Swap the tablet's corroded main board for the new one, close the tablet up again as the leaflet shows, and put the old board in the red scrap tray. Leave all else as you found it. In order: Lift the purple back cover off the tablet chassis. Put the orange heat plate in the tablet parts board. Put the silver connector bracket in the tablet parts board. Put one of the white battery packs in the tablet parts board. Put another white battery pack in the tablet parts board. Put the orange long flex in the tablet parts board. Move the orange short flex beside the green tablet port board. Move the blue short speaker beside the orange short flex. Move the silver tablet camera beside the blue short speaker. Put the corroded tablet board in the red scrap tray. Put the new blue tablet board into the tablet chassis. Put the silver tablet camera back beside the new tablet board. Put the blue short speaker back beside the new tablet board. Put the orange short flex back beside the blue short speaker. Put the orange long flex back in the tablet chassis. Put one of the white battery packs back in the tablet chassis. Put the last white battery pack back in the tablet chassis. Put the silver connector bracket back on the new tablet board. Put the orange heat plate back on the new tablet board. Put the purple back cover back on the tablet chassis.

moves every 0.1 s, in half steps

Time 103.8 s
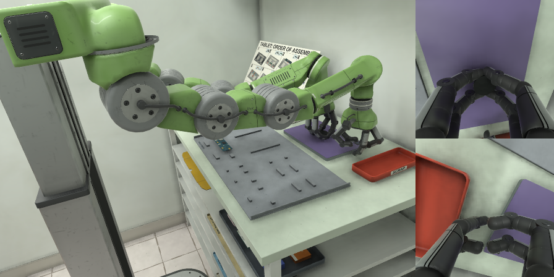C527 R600629456500600500431500573000t500500647i518511609m482511608r482489608e530569422 L587628490516599503594484529000t522503642i518494642m482496643r482507644e501581485

hold
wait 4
L497500499t498480487i500532479m500530478r500467476
Lt498498497i500512494m500510493r500487492
L496498499t497520503i500485503m500483502r500515501
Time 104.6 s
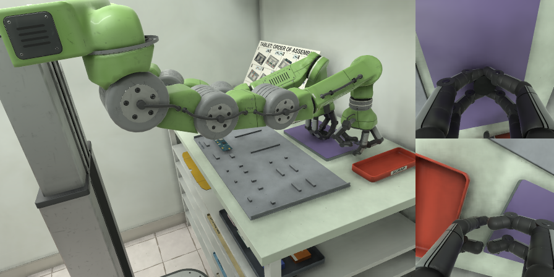C527 R600629456500600500431500573000t500500647i518511609m482511608r482489608e530569422 L587629490517599504594483529000t522504642i518494642m482496643r482507644e501582485

R496498499 Lt496528504i500474504m500472504r500525503
L498494501t496530504i500469505m500468504r500528503
Lt499516502i500469505m500468504r500519502
Lt500504501i500473504m500472503r500507501
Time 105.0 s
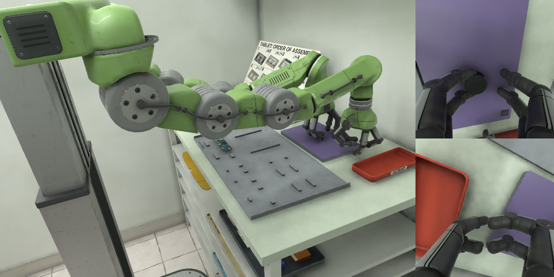C527 R600628456500600500431500573000t500500647i518511609m482511608r482489608e530569422 L587627490517598504594482529042t518534646i518476643m482477644r482532646e501582485

Li500476503m500475502r500500501
Lt500498500i500479503m500478502r500498500
Li500481504m500481503
hold
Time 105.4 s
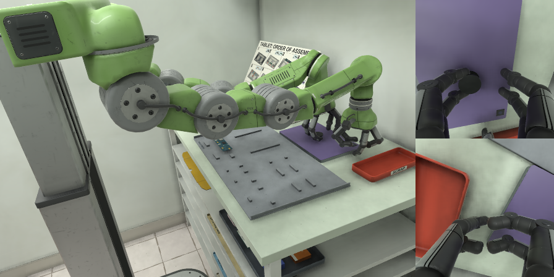C527 R600629456500600500431500573000t500500647i518511609m482511608r482489608e530569422 L588627490518598504594482529048t518532647i518468644m482468644r482532647e501582485

Li500482504m500482503
hold
Li500482503
Li500483503m500484502
